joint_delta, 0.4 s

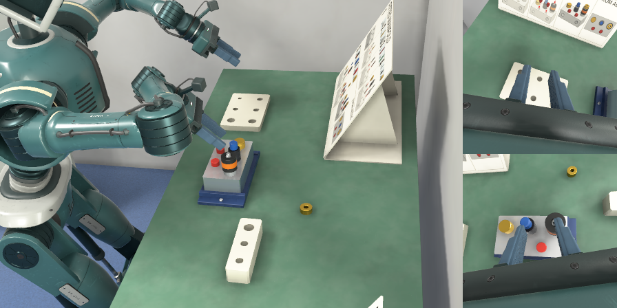R joints 102 26 -102 132 -127 93 110, 416 -67 1002, 68 -5 -73, -4 -100 3, 43. L joints 74 79 -73 136 -132 63 59, 469 275 1032, 76 -8 -64, -11 -99 0, 28. Torso joints 388. Base. Camera 460 -1264 1799, -1 82 -58, 100 -4 -8

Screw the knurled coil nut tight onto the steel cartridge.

R517605515400621352174500 L500500500500500500500499
